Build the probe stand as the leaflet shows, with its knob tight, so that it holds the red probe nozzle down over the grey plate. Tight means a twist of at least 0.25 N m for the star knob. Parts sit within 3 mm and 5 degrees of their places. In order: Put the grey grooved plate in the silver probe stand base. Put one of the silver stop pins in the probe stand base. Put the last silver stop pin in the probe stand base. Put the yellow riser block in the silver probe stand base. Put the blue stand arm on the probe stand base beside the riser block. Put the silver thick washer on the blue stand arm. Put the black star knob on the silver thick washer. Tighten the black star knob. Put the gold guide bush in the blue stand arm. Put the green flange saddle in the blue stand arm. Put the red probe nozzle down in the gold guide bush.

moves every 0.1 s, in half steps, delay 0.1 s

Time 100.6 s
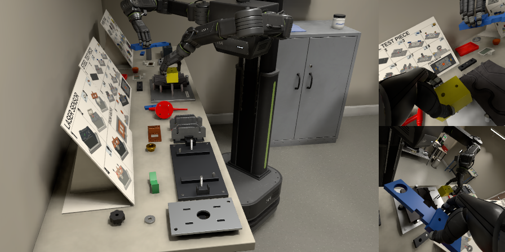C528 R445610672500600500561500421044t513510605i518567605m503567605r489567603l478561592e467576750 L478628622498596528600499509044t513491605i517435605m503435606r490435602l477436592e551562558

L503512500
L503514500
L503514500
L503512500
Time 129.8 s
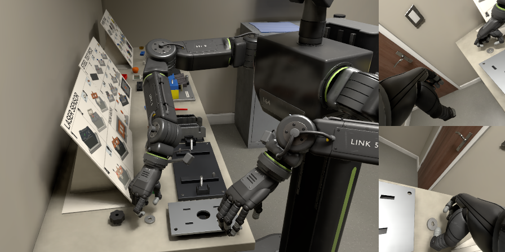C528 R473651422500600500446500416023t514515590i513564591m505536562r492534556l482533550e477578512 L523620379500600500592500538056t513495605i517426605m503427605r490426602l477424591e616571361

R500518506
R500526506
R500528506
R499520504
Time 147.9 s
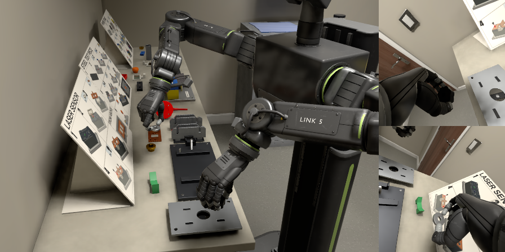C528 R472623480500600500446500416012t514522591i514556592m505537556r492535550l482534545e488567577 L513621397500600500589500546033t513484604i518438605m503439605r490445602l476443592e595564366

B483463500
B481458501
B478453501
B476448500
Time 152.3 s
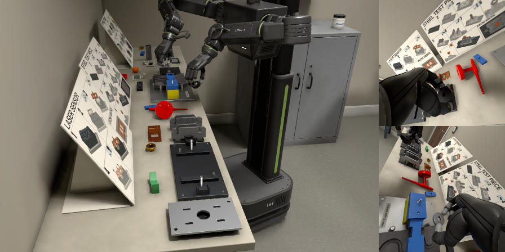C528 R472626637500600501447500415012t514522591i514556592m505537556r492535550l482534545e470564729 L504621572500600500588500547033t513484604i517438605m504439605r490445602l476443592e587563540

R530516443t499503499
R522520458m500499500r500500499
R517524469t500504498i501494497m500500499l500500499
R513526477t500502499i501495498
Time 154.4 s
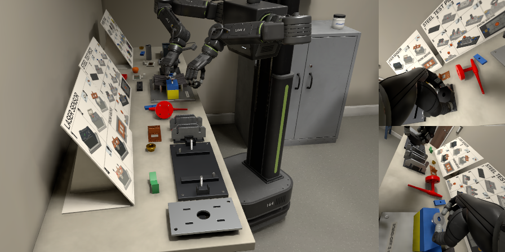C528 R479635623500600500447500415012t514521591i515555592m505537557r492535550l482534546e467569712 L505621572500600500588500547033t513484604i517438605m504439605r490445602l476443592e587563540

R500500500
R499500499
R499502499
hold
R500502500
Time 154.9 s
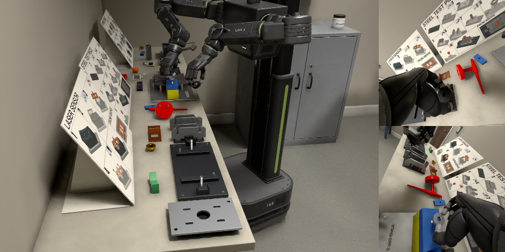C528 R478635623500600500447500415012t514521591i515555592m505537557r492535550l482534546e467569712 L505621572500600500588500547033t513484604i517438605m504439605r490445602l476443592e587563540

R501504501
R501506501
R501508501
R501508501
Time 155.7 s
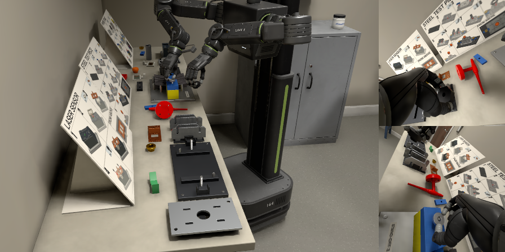C528 R478638622500600500447500415012t514521591i515555592m505537557r492535550l482534546e467570711 L505621572500600500588500547033t513484604i517438605m504439605r490445602l476443592e587563540

R500510503
R500510503
R501510501
R501508501
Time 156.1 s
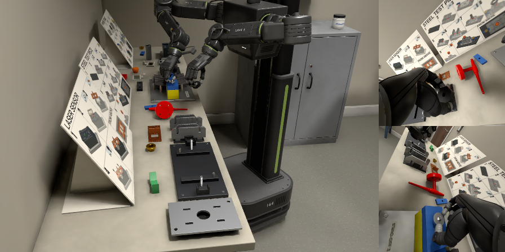C528 R478640622500600500447500415012t514521591i515555592m505537557r492535550l482534546e466572711 L505621572500600500588500547033t513484604i517438605m504439605r490445602l476443592e587563540

Rt501503499
Lt501480496m500508497
hold
hold
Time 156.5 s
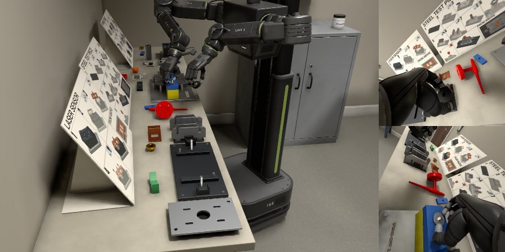C528 R478641622500600500447500415012t514521591i515555592m505537557r492535550l482534546e466572710 L505621572500600500588500547033t512484604i517439605m503439605r490445602l476443592e587563540

Rt500501499i500498499
Rt499500500i500499500
Rt500499500i500501500
Rt500498500i500502500
Rt500497500i500503500
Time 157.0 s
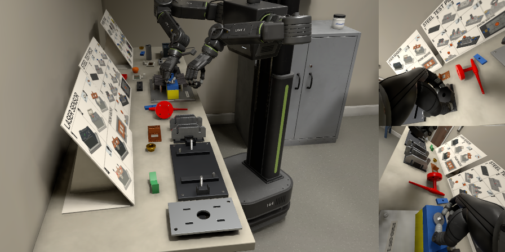C528 R478641622500600500447500415013t514520591i515556592m505537557r492535550l482534546e466572710 L505621572500600500588500547033t512485605i517439605m503440605r490445602l476443592e587563540

Rt499496500i499505500m500500501r500500501l500500501
Rt500497500i499505500m500500503r500499502
Rm500499504r500499504
Rm500500504r500499503l500500501
Rt500500499m500500503l500500501
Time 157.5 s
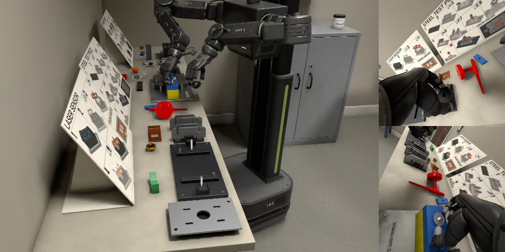C528 R478641622500600500447500415020t513517591i514561592m505537559r492534552l482534547e466573710 L505621572500600500588500547033t512485605i517439605m503440605r490445602l476443592e587563540

R503494503r500500502l501499503
R503488503
R503472503r500500501
R501456501
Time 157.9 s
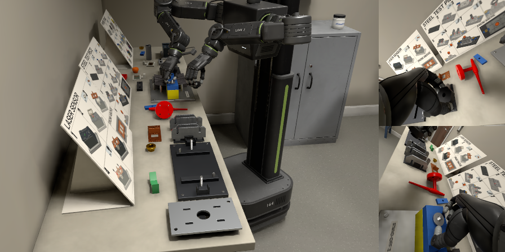C528 R478640622500600500447500415020t514517590i514562592m505537562r492534555l482533549e466572711 L505621572500600500588500547033t512485605i517439605m503440605r490445602l476443592e587563540

R501454501
R501468501
hold
hold
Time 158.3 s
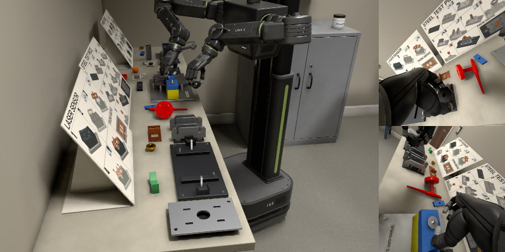C528 R478634622500600500447500415020t513517590i514562592m505537562r492534556l482533550e467569712 L505621572500600500588500547033t512485605i517439605m503440605r490445602l476443592e587563540

R500498503
hold
R502496504 L502498504
R498492514500498500500e502488513 L496500513500494500500
R494482527500494500500 L488500525500486500500
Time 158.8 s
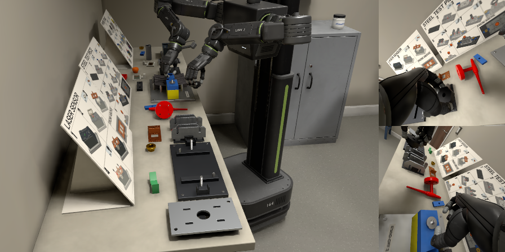C528 R478633622500600500447500415020t513517590i514562592m505537562r492534556l482533550e467568712 L505621572500600500588500547033t512485605i517439605m503440605r490445602l476443592e587563540

R488470549500490500500 L478502545500478500500
R485462564500486500500 L470500559500470500500e401456532
R481464577500484500500 L465500571500466500500e385436549
R481472583500480500500 L464500573499462501500e380422567
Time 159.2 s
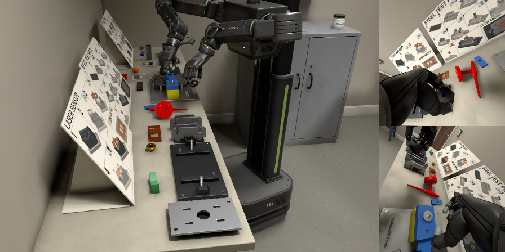C528 R477629628499600500451500413020t513517590i514562592m505537562r492534556l482533550e468565720 L502622578500600500583499556033t512485605i517439605m503440605r490445602l476443592e578560542

R483482587500480500500 L467500572499462501500e381420581
R484492589500478500500 L468502571499462499500e388424593
R483496590501478499500 L468502571500462500500e396430603
R483500590501476499500 L468502571500462500500e406438612
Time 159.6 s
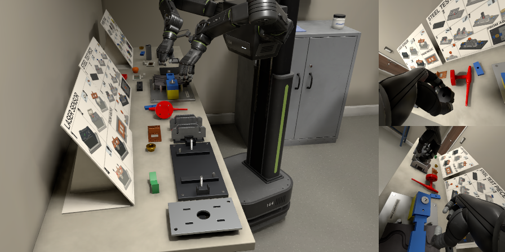C528 R473626643499600500461499408020t513517590i514562592m505537562r492534556l482533550e473565738 L496622590500600500569500572033t512485605i517439605m503440605r490445602l476443592e558547554

R483498590501476499500 L466502570500462500500e415444617
R485500591501476501500 L466502570500462500500e424456620
R485500591501478501500 L468502568500462500500e433470615
R484500589501478501500 L466500570499462501500e442480612
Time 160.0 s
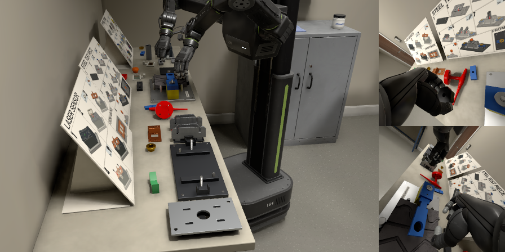C528 R470626658499600500474500403020t513517590i514562592m505537562r492534556l482533550e482569754 L490623601501600500551499586033t512485605i517439605m503440605r490445602l476443592e543537574

R484498589500478500500 L466500570499464501500
R486498584501478499500 L466502567499464501500
R490498567501482499500 L474508555501470501500e453534552
R494498543503488500500 L481516542501476501500
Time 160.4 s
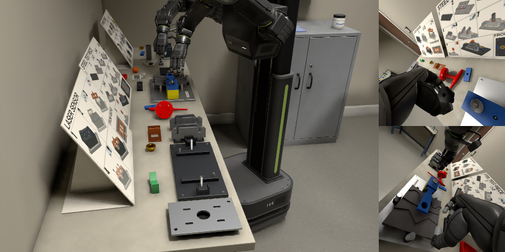C528 R468626671499600499485499401020t513517590i514562592m505537562r492534556l482533550e492575766 L484623612500600499534500594033t512484605i517439605m503440605r490445602l476443592e534536591

R498498520 L487520532501480501500e469528537
L489522527501482501500
L493520523500486500500e481516539
L495514520500490500500
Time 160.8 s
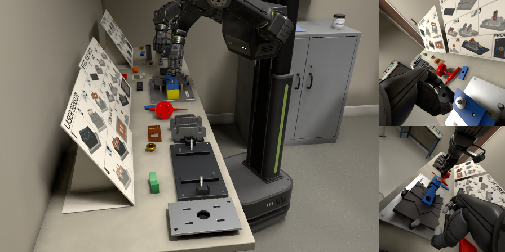C528 R466626678499600500492500400020t513517590i514562592m505537562r492534556l482533550e496577769 L481626619500600500520500598033t512484605i517439605m503440605r490445602l476443592e528541597

L498508511
R503498500
hold
hold
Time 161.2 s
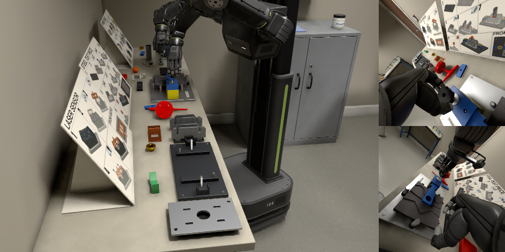C528 R466626679499600500492500400020t513517590i514562592m505537562r492534556l482533550e496577770 L479628622501600500514500599033t512484605i517439605m503440605r490445602l476443592e526542601

hold
R503500500
hold
R504500498 L504498498
R504500496 L503498497500498500500
hold
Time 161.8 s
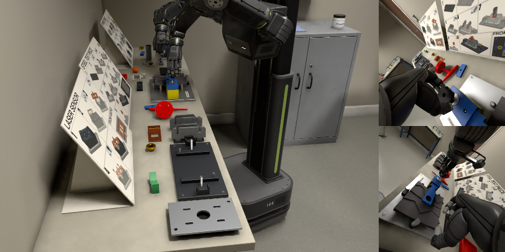C528 R466626679499600501492500400020t513517590i514562592m505537562r492534556l482533550e496577770 L479628622500600500514500599033t512484605i517439605m503440605r490445602l476443592e526542601

hold
L504500498
hold
hold
hold
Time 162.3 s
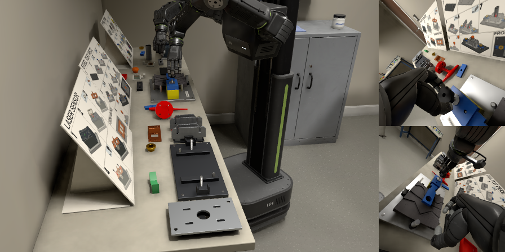C528 R466626678499600501492501400020t513517590i514562592m505537562r492534556l482533550e496577769 L479628622501600500513500599033t512484605i517439605m503440605r490445602l476443592e526542601

L501502499500500503500
L503506497
L503510497500500503500
L503510497500500503500
L503510500
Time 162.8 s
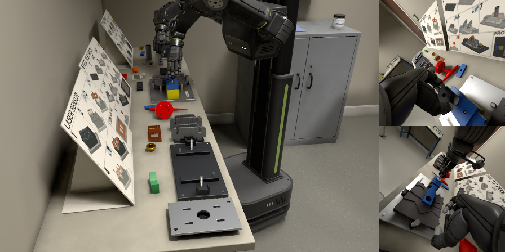C528 R466626678499600501492501400020t513517590i514562592m505537562r492534556l482533550e496577769 L479629622499600500513500599033t512484605i517439605m503440605r490445602l476443592e526543601

L503508500
L503506500
L503504500e494510495
L503504500t500479495m501506499
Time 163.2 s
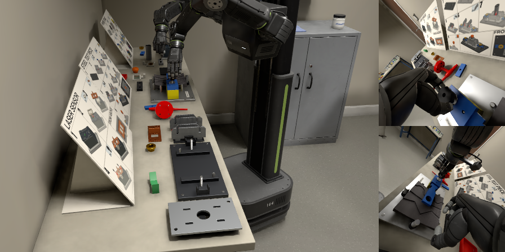C528 R466626678499600501492500400020t513517590i514562592m505537562r492534556l482533550e496577769 L479631622499600500513500599033t512484605i517439605m503440605r490445602l476443592e526543601

L501504499
L503506497
L503506497
L504506498
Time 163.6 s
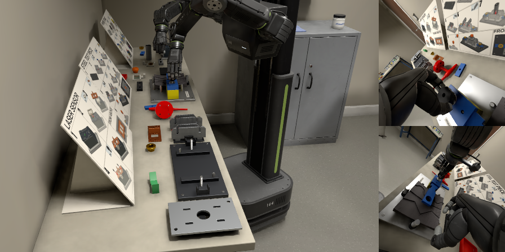C528 R466626678499600501492501400020t513517590i514562592m505537562r492534556l482533550e496577769 L479632622499600500513500599033t511484605i517439605m504439605r490445602l476443592e525545600

L504506498t503479495m500507498
L504498498
hold
hold
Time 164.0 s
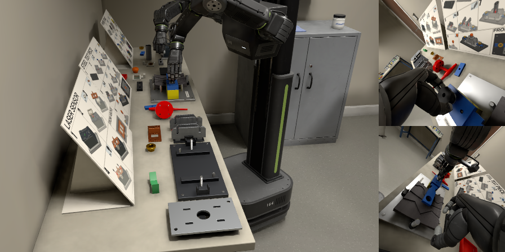C528 R466626678499600501492500400020t513517590i514562592m505537562r492534556l482533550e496577769 L479633622498600500513500599033t511484605i518439605m503439605r490445602l476443592e525545600

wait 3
L503498497500502500500
L503500497500514500500
L503500497500528500500
L503502497500552500500
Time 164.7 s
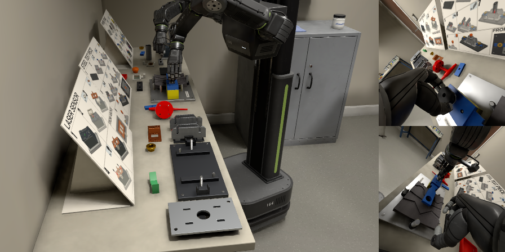C528 R466626678499600501492500400020t513517590i514562592m505537562r492534556l482533550e496577769 L479632622499600500515500599033t512485605i517439605m503440605r490445602l476443592e525545600

L501502499500570500500
L501500499500584500500
L501500499501590501500
L503500500501592501500
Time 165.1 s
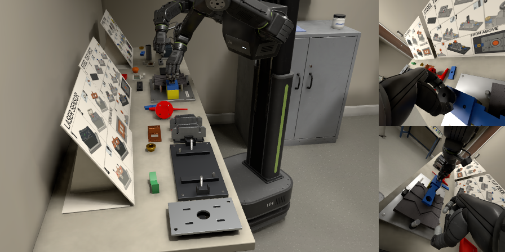C528 R466626678499600500492500400020t513517590i514562592m505537562r492534556l482533550e495577769 L479633622499600500548500588032t513485605i517439605m503440605r490445602l476443592e528542595

L503500500500592500500
L503500500500592500500
L503500500500592500500
L503500500501592501500
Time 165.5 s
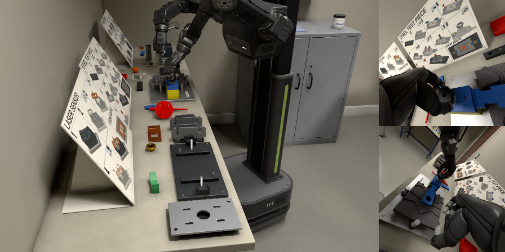C528 R466626678499600501492500400020t513517590i514562592m505537562r492534556l482533550e496577769 L479633622499600501585500552032t513485605i517439605m503440605r490445602l476443592e533541585

L503502500501592501500
L504500501501592501500
L506500500500592500500
L506500500500592500500
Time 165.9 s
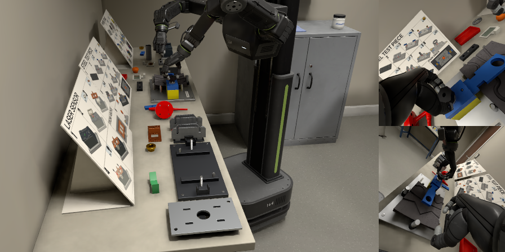C528 R466626678499600501492500400020t513517590i514562592m505537562r492534556l482533550e496577769 L479633622500600501600500503032t513485605i517439605m503440605r490445602l476443592e539541575

L504500501500592500500
L503500500501576501500
L504500498501548501500
hold
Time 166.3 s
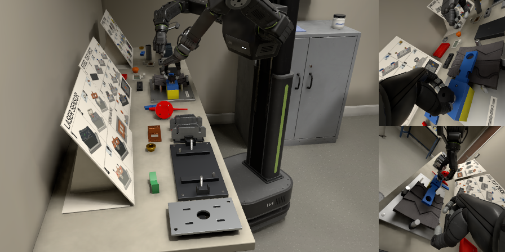C528 R466626678499600501492501400020t513517590i514562592m505537562r492534556l482533550e496577769 L479633622501600501591500458032t512484605i517439605m503439605r490445602l476443592e541536577

L504500498
hold
hold
hold
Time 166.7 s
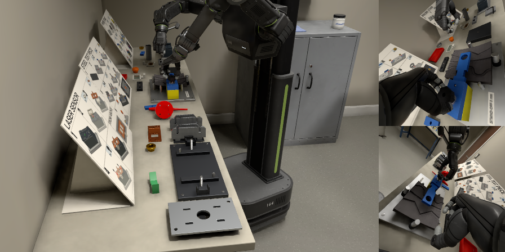C528 R466626678499600501492501400020t513517590i514562592m505537562r492534556l482533550e496577769 L479633622500600501584500446032t512484605i517439606m503439605r490445602l476443592e541534580

Lt500481496i500512497m501503499
Lt500489499i500504500m501508494r500503498l501501500
Lt500505502i499492502m501521482r501515488l503510496
Lt500519501i498478500m501524469r502521473l505520485
Lt500525498i497477498m502523463r501518459l505523470
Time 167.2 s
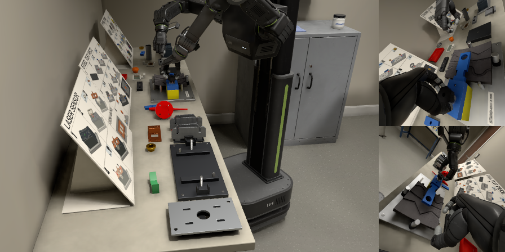C528 R466626678499600501492501400020t513517590i514562592m505537562r492534556l482533550e496577769 L479633622500600501584500446034t512485605i517437606m503440603r490450600l477445591e541534580

Li496484497m503521467r501508468l504515465
Lt500512497i497491497m502518472l501506476
Lt500505499m501504490r500498494
Lm500501494r500499497
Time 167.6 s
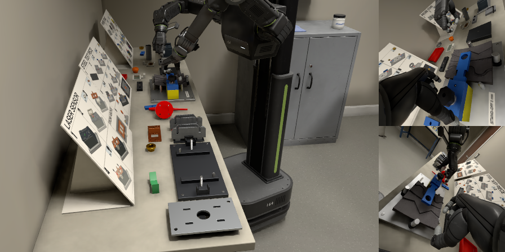C528 R466626678499600501492500400020t513517590i514562592m505537562r492534556l482533550e496577769 L480633622501600501584500446058t512509604i513414604m505462568r491467560l482468555e541534580

Lt501495501i500504501m500500496r500500497l500499496
Lt500491501i500511502l500499497
hold
Lt500494500i500508500
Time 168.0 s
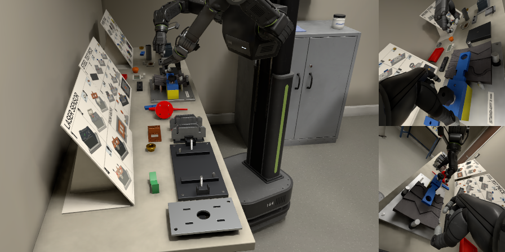C528 R466626678500600501492501400020t513517590i514562592m505537562r492534556l482533550e496577769 L479633622501600501584500446054t513506604i513416605m505463562r491466556l482468551e541534580

Lt500495500i500505500
Lt500494500i500505500
Lt500494500i500506500
Lt500494500i500506500
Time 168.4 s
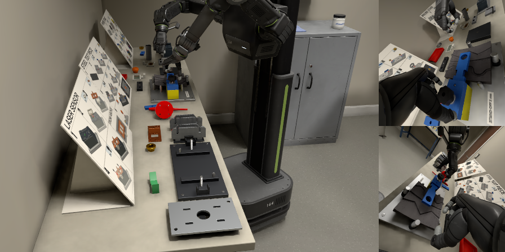C528 R466626678499600501492501400020t513517590i514562592m505537562r492534556l482533550e496577769 L480633622500600501584500446042t513498604i513425605m505463562r491467556l482467550e541534580

Li500505500
Lt500496500i500505500
Lt500496500i500505500
Lt500496500i500505500
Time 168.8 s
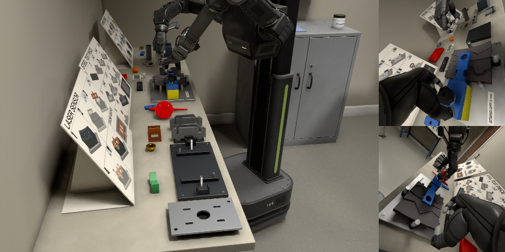C528 R466626678499600501492501400020t513517590i514562592m505537562r492534556l482533550e496577769 L479633622500600501584500446033t513493604i513431605m505463562r491467556l482467550e541534580

Lt500495500i500505500
Lt500496500i500505500
Lt500496500i500499500
Lt500496500i500499500
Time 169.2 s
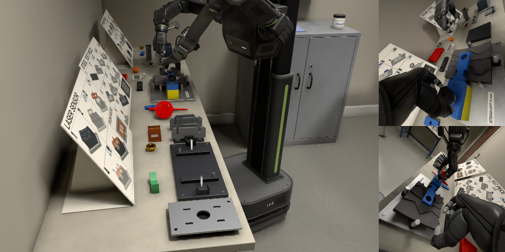C528 R466626678499600501492500400020t513517590i514562592m505537562r492534556l482533550e496577769 L479633622500600501584500446025t513488604i513436605m505463562r491467556l482467550e541534580

Lt500496500
Lt500496500
Lt500498500i500504500r500500499
Lt500494499i500508499m500500498r500500498l501499498
Lt501492499i501510499m500500497r500500497l501500498
Lt501490498i501510498
Lm500500497r500500497l501500498
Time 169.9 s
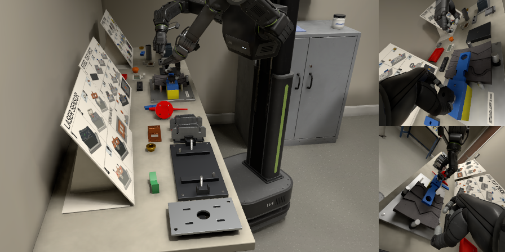C528 R466626678499600501492500400020t513517590i514562592m505537562r492534556l482533550e496577769 L479633622500600501584500446021t513484604i513437605m505463559r492467553l482467548e541534580

hold
Lm500500497r500500498l500500498
Lr500500498l500500498
hold
Lm500500498r500500498l500500498
hold
hold
Lm500499498r500499498l500499499
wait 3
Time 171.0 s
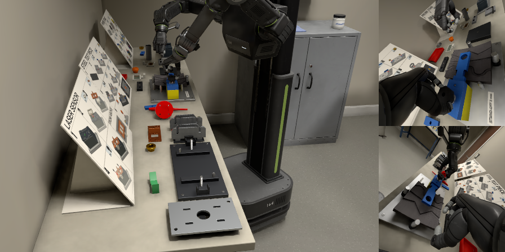C528 R466626678499600501492501400020t513517590i514562592m505537562r492534556l482533550e496577769 L479633622500600501584500446022t513484604i513437605m505462553r492466548l482466544e541534580

hold
Lt501494499i501506499m500500501r500500501l500500501
Lt500503500i500497500m500500502r500500502
Lt500505500i500495500l500501502
Li499496500m500500502r500501502
Lt501503500m500500502r500501502l501500502
Lt502501500i498499500
Lt502499500i499501500m500500502
Lt501496500i499504500r500500501l500500501
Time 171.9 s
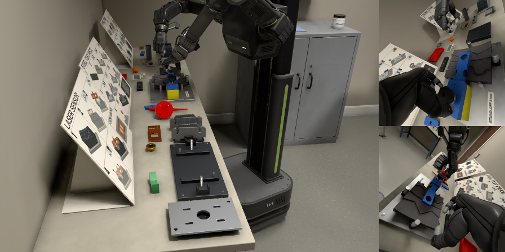C528 R466626678499600501492500400020t513517590i514562592m505537562r492534556l482533550e496577769 L479633622500600501584500446029t514489604i512432605m505462556r492467551l482466546e541534580

Lt501490499i501510499r500500501
Lt500486498i501513498m500500501
Lt497488498i502512498r500500501
Li503511498l500500501
Lt496489498i504511498
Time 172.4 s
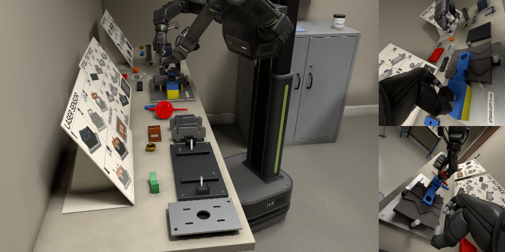C528 R466626678499600501492501400020t513517590i514562592m505537562r492534556l482533550e496577769 L480633622500600501584500446022t514484604i512437605m505462558r492467552l482467547e541534580

Lt495488498i505512498
Lt494487498i506512498
Lt493486499i506513498
Lt494484499i505514498
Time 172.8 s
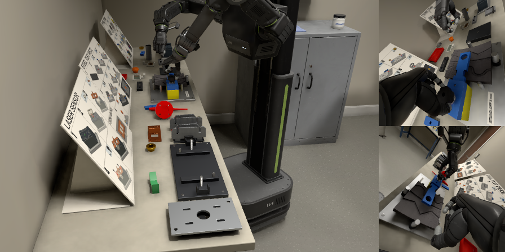C528 R466626678499600501492501400020t513517590i514562592m505537562r492534556l482533550e496577769 L480633622500600501584500446021t510484604i516437605m505462558r492467553l482467548e541534580

Lt496484499i504514498m500500501
Lt498484499i501514498
Lt495496500i504503500
Lt495499500i504499500
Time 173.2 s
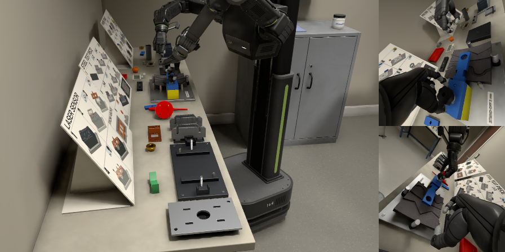C528 R466626678499600501492500400020t513517590i514562592m505537562r492534556l482533550e496577769 L480633622500600501584500446014t498479604i527443605m505462559r492467553l482467548e541534580

Lt496501499i504497499
Lt500503500i500495500
Lt508507500i492492500r500500501
Lt516509500i484492500
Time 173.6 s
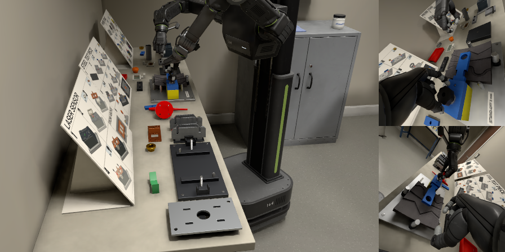C528 R466626678499600501492501400020t513517590i514562592m505537562r492534556l482533550e496577769 L479633622500600501584500446016t493480604i531441605m505462559r492467553l482467548e541534580

Lt519507500i482494500
Lt514502499i488500499
Lt507494499i494507499
Lt502488499i499513499
